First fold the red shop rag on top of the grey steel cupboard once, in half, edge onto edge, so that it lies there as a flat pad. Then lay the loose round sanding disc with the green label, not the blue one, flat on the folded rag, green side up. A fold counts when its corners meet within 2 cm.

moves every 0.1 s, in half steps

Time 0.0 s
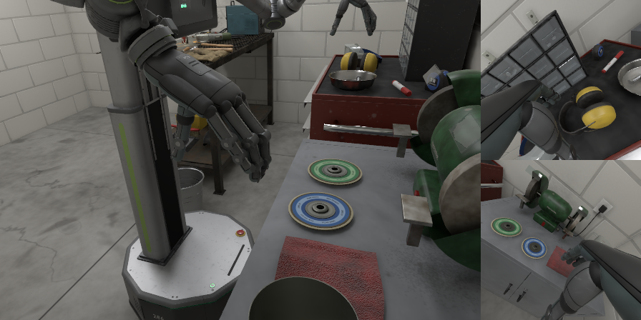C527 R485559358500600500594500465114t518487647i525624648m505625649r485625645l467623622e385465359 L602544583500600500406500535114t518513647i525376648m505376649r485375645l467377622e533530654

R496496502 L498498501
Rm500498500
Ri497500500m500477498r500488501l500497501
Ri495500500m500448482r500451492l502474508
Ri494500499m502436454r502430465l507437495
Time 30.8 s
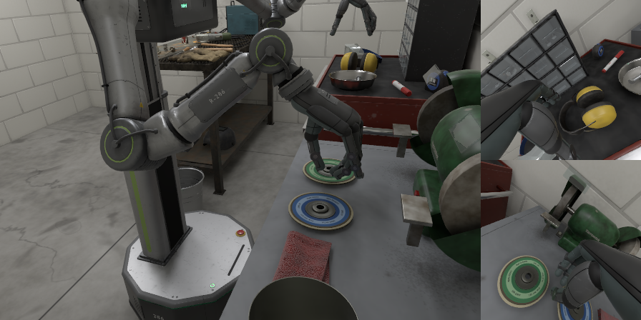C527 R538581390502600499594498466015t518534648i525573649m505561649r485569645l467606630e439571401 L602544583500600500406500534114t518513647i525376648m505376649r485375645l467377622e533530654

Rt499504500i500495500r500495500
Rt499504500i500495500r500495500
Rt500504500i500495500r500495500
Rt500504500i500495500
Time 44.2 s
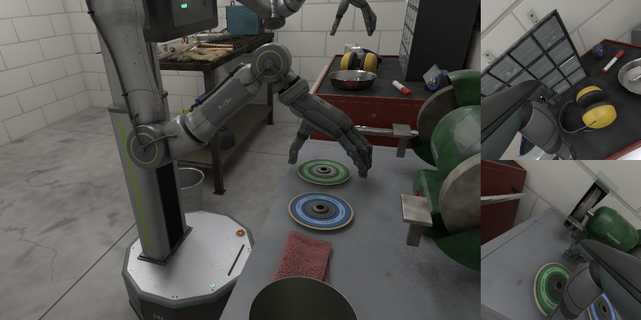C527 R539589406502600499594498465114t518481644i525629645m504630646r485631642l467628619e443582424 L602544584500600500406500534114t518513647i525376648m505376649r485375645l467377622e533530654

R494518501
R497516499
hold
hold
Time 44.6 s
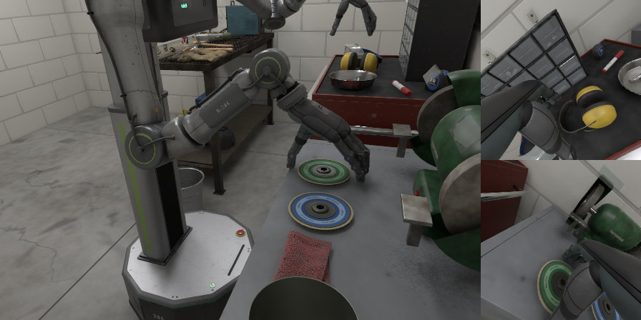C527 R539592406501600499594498466114t518481644i525629645m504630646r485631642l467628619e441582425 L602544584500600500406500534114t518513647i525376648m505376649r485375645l467377622e533530654

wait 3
R496500497
hold
Rm501501499
hold
hold
Rt500502501i500499501m500498501r500497502l500498502
Rt500505503i500496503m499496503r500494503l500495503
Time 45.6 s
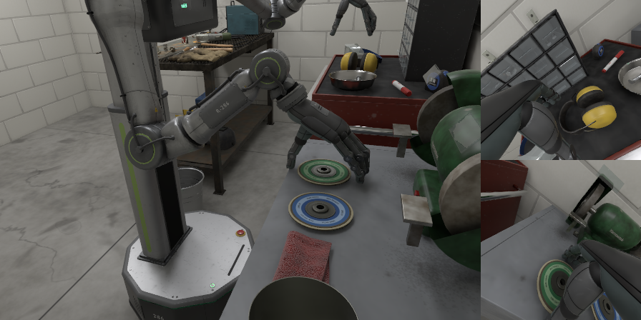C527 R539592406501600499594498466114t518482644i525629646m505630646r485630643l467627619e441582425 L602544584500600500406500534114t518513647i525376648m505376649r485375645l467377622e533530654

Rr500494503
Rt500505503i500494503m500494503r500494501l500495503
Rt500507503i500494502m500493502r500495500l500498502
Ri500494501m500493501r500495500
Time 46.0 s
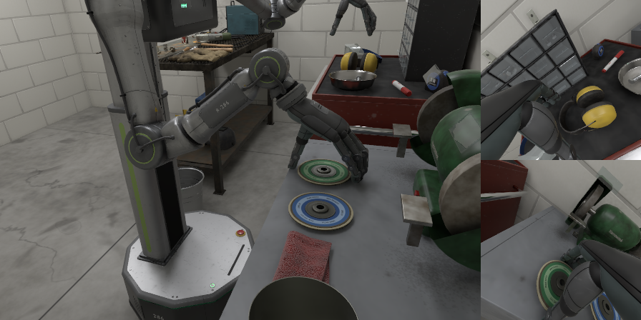C527 R539592406502600499594498466114t518485646i525620650m505627648r485622645l467622623e441582425 L602544584500600500406500535114t518513647i525376648m505376649r485375645l467377622e533530654

Rt500506502i500496500m500493501r500495500l500498501
Rt500506501i500503499r500495500l500497502
Rr500495500l500496502
Rt500501500m500494500r500495500l500496502
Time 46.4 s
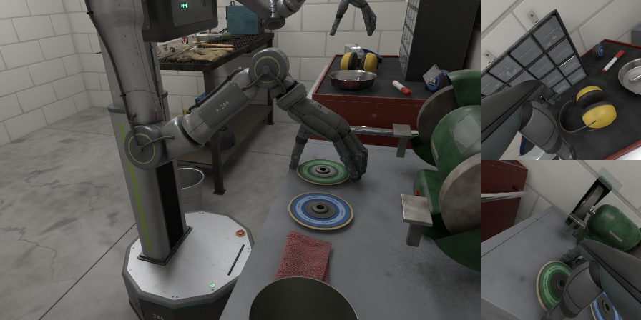C527 R539592406502600498594498466114t518488647i525619650m505624649r485615645l467617626e441582425 L602544584500600500406500534114t518513647i525376648m505376649r485375645l467377622e533530654

Rt500499500r500495500l500498501
Rm500494500r500495500l500498501
Rm500493501r500495500l500496502
Rm500493501r500499500
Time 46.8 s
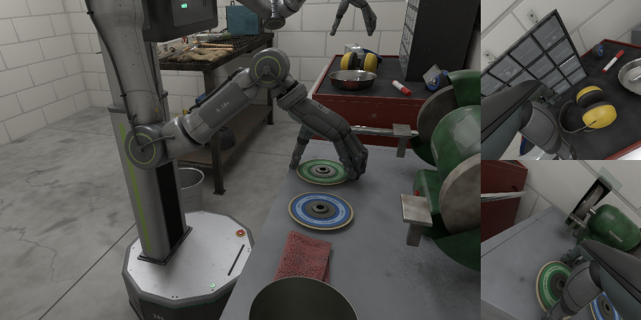C527 R539592406502600498594498466114t518486647i525619650m505619648r485611644l467613628e441582425 L602544584500600500406500534114t518513647i525376648m505376649r485375645l467377622e533530654

Rl500496502
Rm500494500l500497501
Rl500496501
Rt500502501i500502500m500499501r500503500l500506497
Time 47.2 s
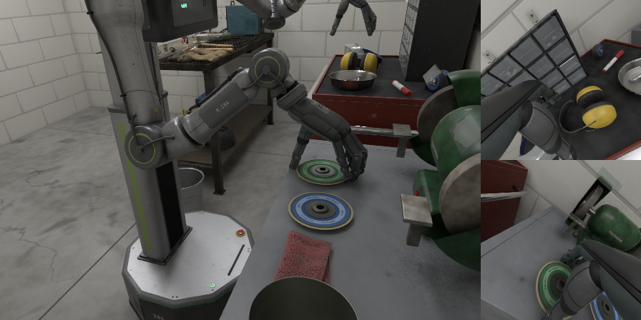C527 R539592406502600498594497466114t518486647i525620650m505617648r485611644l468605630e441582425 L602544584500600500406500534114t518513647i525376648m505376649r485375645l467377622e533530654

Rt500509503i500498501m500498501
Rt500516504i500494502m500496501
Rt500518504i499493502m500494501
Rm500492500r500499500
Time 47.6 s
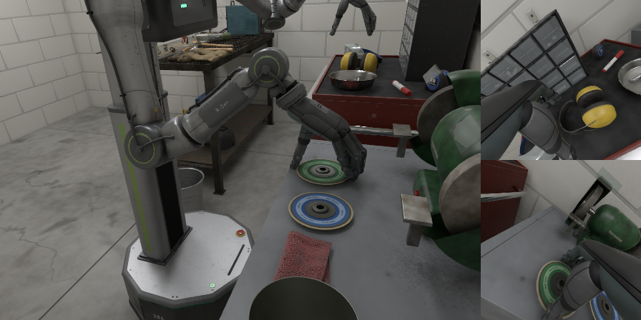C527 R539591406502600499594498466110t518490648i525617651m505618649r485614644l468611628e441582425 L602544584500600500406500535114t518513647i525376648m505376649r485375645l467377622e533530654

Rt500516503i500494501m500490500r500497500l499504499
hold
Rt500517504i500494501l499502499
hold
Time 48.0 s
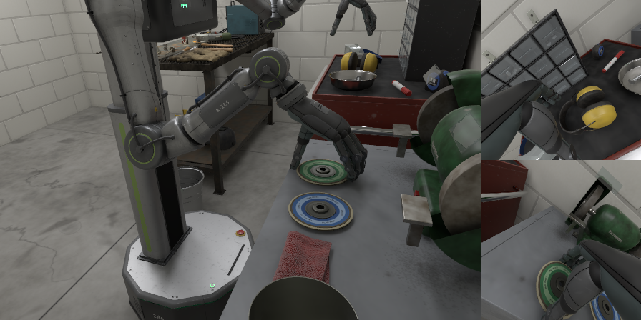C527 R539592406502600499594498466109t518489648i525616651m505617649r485612644l467614627e441582425 L602544584500600500406500534114t518513647i525376648m505376649r485375645l467377622e533530654

R496504497t500519504i500494501m500490501r500497501l500499501
R496500497
R496496497
R497492499
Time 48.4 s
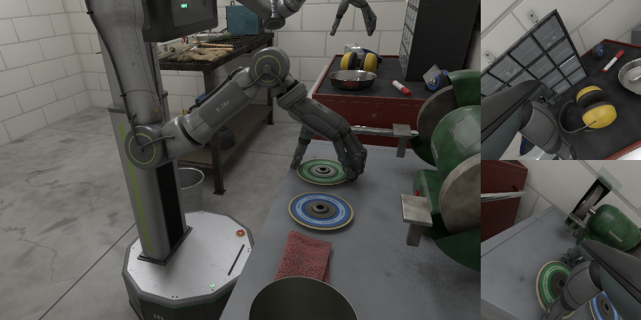C527 R539591406501600499594498466109t519490648i525616650m504617649r485611645l468611628e442582424 L602544584500600500406500534114t518513647i525376648m505376649r485375645l467377622e533530654

R497486499
R497480499r500499500
R497476499
R498474501
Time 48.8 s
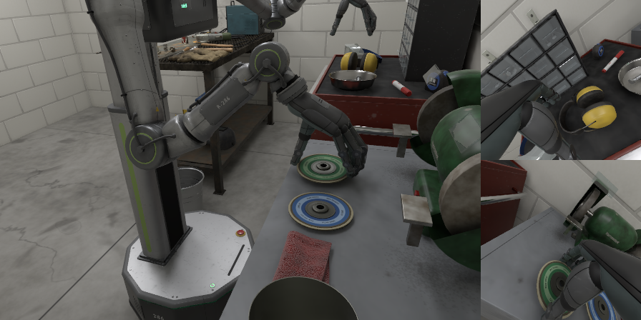C527 R539588406502600499594498466109t519490648i525616650m504618649r485611645l468611628e443581423 L602544584500600500406500534114t518513647i525376648m505376649r485375645l467377622e533530654

R498472501t498517503i499493501m501489500
R497472499
R499476498
R496486497
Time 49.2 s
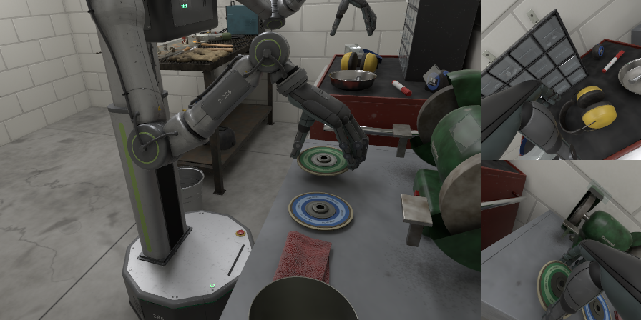C527 R539584406502600499594498466109t517490648i525616650m505617649r485611645l468611628e445580421 L602544584500600500406500534114t518513647i525376648m505376649r485375645l467377622e533530654

hold
hold
hold
R494492483
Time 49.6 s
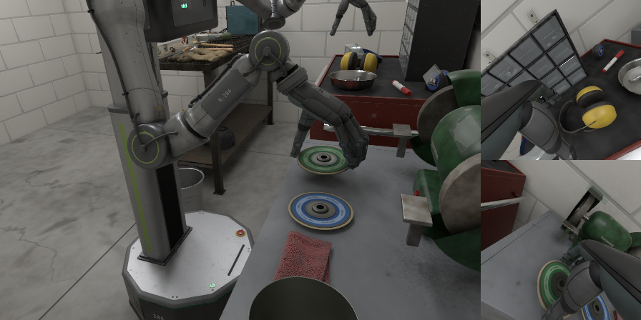C527 R539584406502600499594498466109t517490648i525616650m505617649r485611645l468611628e445580420 L602544584500600500406500534114t518513647i525376648m505376649r485375645l467377622e533530654

R487488464498500501500
R479484439
R473484422496502502500
R469486410
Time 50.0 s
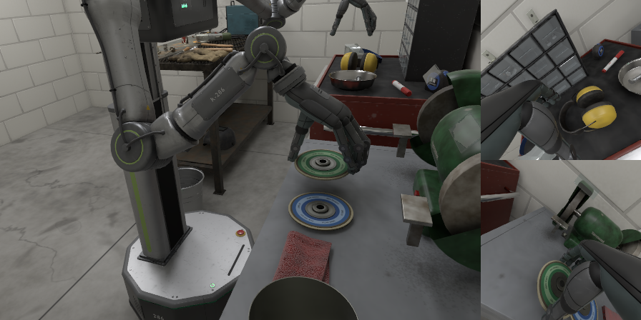C527 R536581395501600497594498465109t517490648i525616650m505617649r485611645l468611628e441576409 L602544583500600500406500535114t518513647i525376648m505376649r485375645l467377622e533530654

R466490405
R465494403498500501500
R465496402
R465498402496500500500
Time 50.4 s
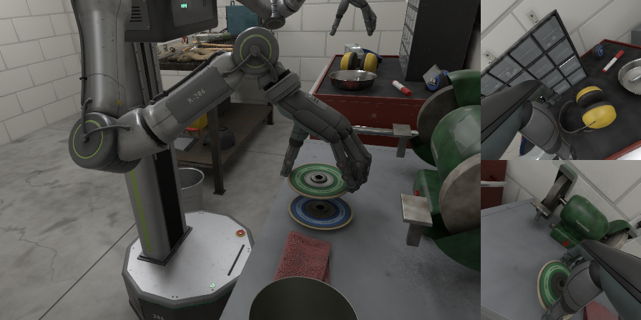C527 R530581378500600496594499465109t517490648i525616650m505617649r485611645l468611628e430565391 L602544583500600500406500534114t518513647i525376648m505376649r485375645l467377622e533530654

R465496402
R465498403
R465496403497500499500
R465496403
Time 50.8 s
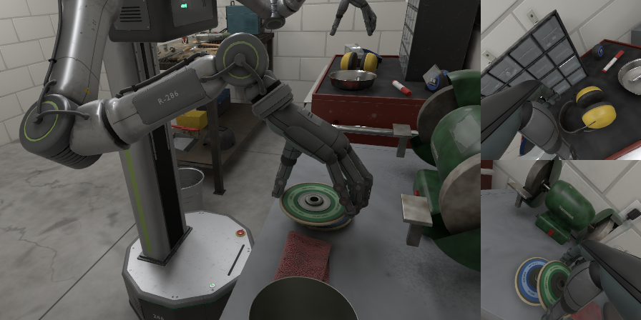C527 R524581361499600495594499466109t517490648i525616650m505617649r485611645l468611628e419554378 L602544583500600500406500535114t518513647i525376648m505376649r485375645l467377622e533530654

R465498403496500502500
R465498403
R467498407496502500500
R472504420t500517503r500499500
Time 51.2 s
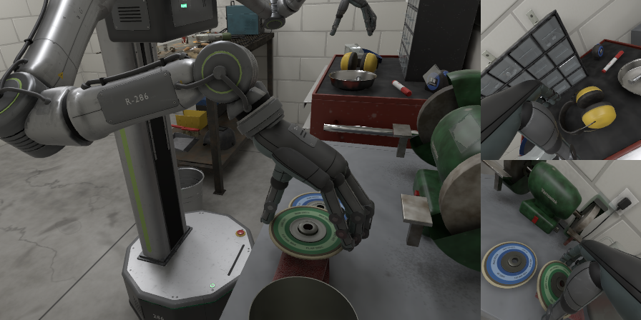C527 R519581345499600493594499466109t517490648i525616650m505617649r485611645l468611628e412543370 L602544583500600500406500535114t518513647i525376648m505376649r485375645l467377622e533530654

R476514438
R484526459
R488532472498500501500
R493534486
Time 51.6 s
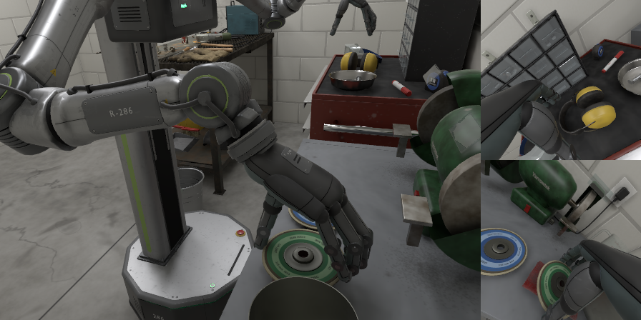C527 R515586336498600493594499465109t518490648i525616650m505617649r485610645l468611628e410541369 L602544583500600500406500534114t518513647i525376648m505376649r485375645l467377622e533530654

R496530491
R496520497
R497508499
hold
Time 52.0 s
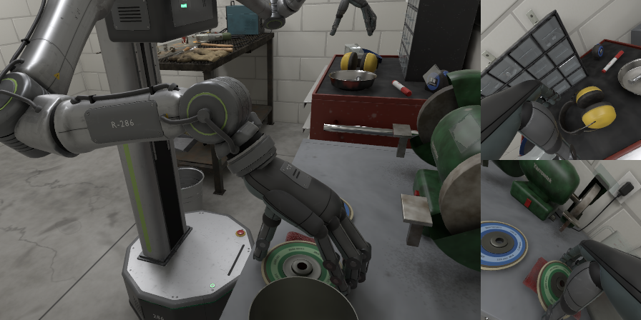C527 R515589335498600492594499465109t518490648i525616650m505617649r485610645l468611628e410543371 L602544583500600500406500535114t518513647i525376648m505376649r485375645l467377622e533530654

hold
hold
hold
R499498503
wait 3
Rt500508502i500496501m500495500l500501500
Rt501500500i500499500m500499500l500501500
Rt500499500i500501500m500501500r500501500
hold
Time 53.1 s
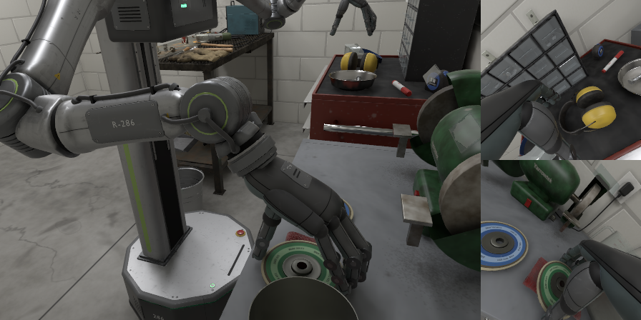C527 R515589335498600492594499465112t518488647i525617650m505618649r485610645l468611628e410543371 L602544583500600500406500534114t518513647i525376648m505376649r485375645l467377622e533530654

Rt500501500i500501500m500501500r500502500l500502499
Rt501500500i500501500m500502500r500502500
Rt500496499i500505499m500506500r500506500l500506497
Rt500491496i500509496m500510498r500510500l499511495
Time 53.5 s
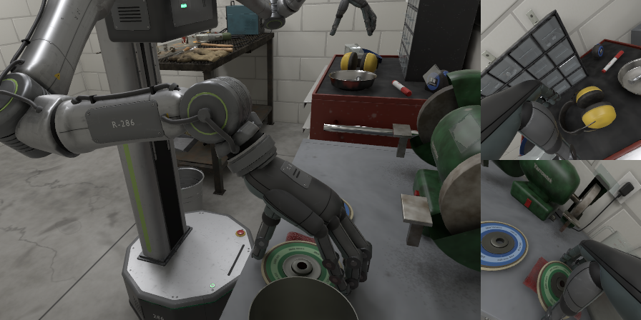C527 R515589335498600492594499465114t518487647i525620650m504621649r485614645l468610628e410543371 L602544583500600500406500534114t518513647i525376648m505376649r485375645l467377622e533530654

Rt500493497i500509496m500509497r500516497l498514493
Rt500497498i500509496r500513496l498515492
Ri500510496l499510494
Rt500501500r500503499
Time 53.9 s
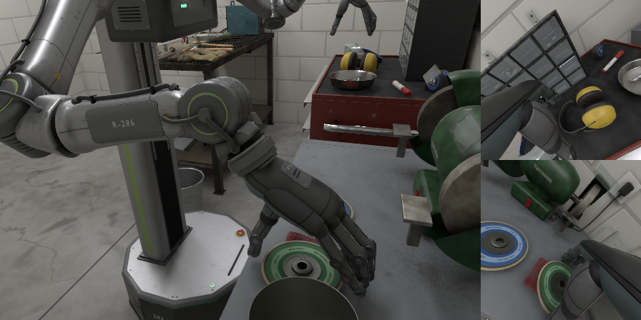C527 R515589335498600492594499465114t518481644i525625648m504630646r485629642l467624621e410543371 L602544583500600500406500534114t518513647i525376648m505376649r485375645l467377622e533530654

Ri500506497
Rl500502498
R499488503
R497470504l499503498
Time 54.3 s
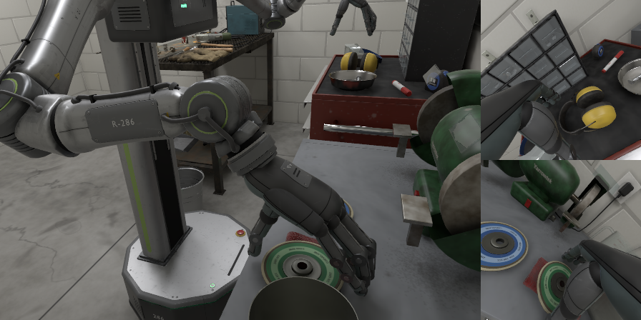C527 R515589335498600492594499465114t518481644i525628647m504630646r485631642l468626621e410543371 L602544583500600500406500534114t518513647i525376648m505376649r485375645l467377622e533530654

R494446505
R485426510
R467422523l500502499
R444432539
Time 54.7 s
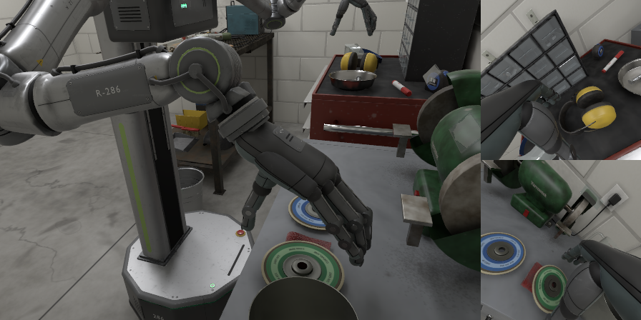C527 R512577337499600492594498465114t518481644i525628647m504630646r485631642l466629619e406535366 L602544583500600500406500535114t518513647i525376648m505376649r485375645l467377622e533530654

R424448553
R414458561l500499500
R412466561l500499500
R417472557
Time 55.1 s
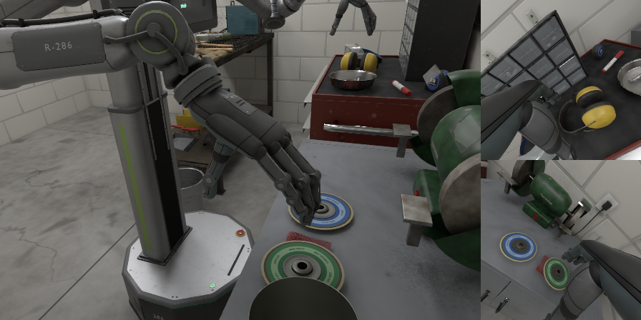C527 R498569348499600491594498465114t518481644i525628647m504630646r485631642l467628619e390518362 L602544583500600500406500534114t518513647i525376648m505376649r485375645l467377622e533530654

R429476551
R443480542
R459486529
R477492516
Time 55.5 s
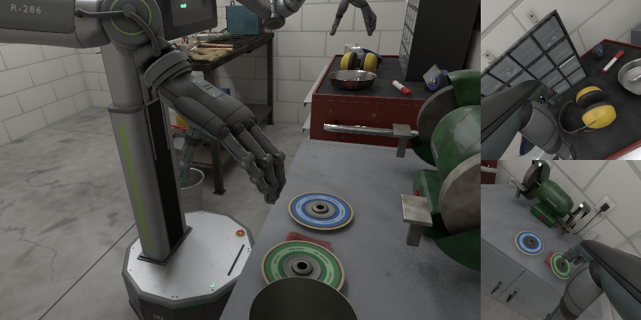C527 R488566354499600492594498465114t518481644i525628647m504630646r485631642l467628618e380498361 L602544583500600500406500534114t518513647i525376648m505376649r485375645l467377622e533530654

hold
hold
hold
hold
hold
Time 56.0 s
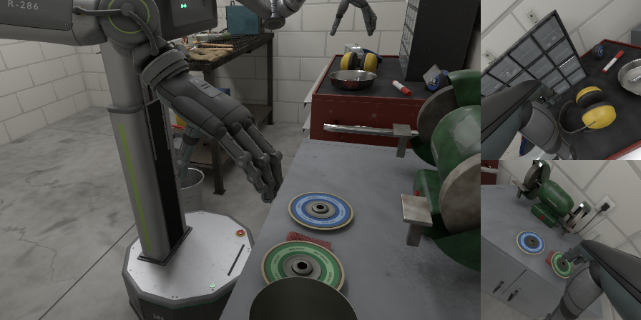C527 R488566355498600492594499465114t518481644i525628647m504630646r485631642l467628618e380496361 L602544583500600500406500535114t518513647i525376648m505376649r485375645l467377622e533530654

R496496502
hold
hold
hold
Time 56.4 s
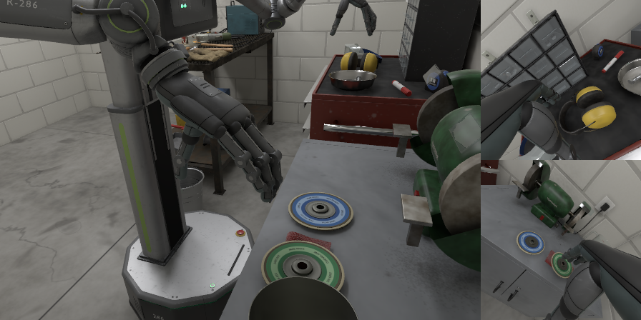C527 R488566355498600492594499465114t518481644i525628647m504630646r485631642l467628618e380495361 L602544583500600500406500535114t518513647i525376648m505376649r485375645l467377622e533530654

hold
hold
hold
hold
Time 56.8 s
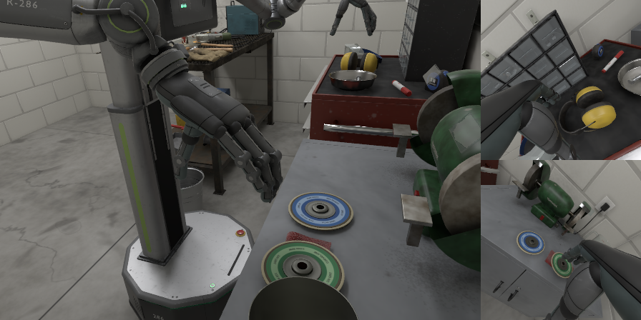C527 R488566355498600492594499465114t518481644i525628647m504630646r485631642l467628618e380495361 L602544583500600500406500535114t518513647i525376648m505376649r485375645l467377622e533530654

hold
hold
hold
hold
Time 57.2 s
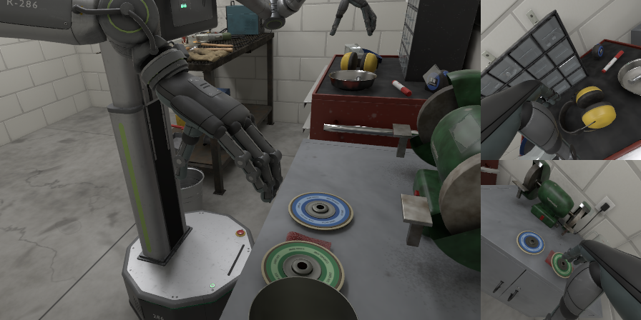C527 R488566355498600492594499465114t518481644i525628647m504630646r485631642l467628618e380495361 L602544583500600500406500534114t518513647i525376648m505376649r485375645l467377622e533530654

done
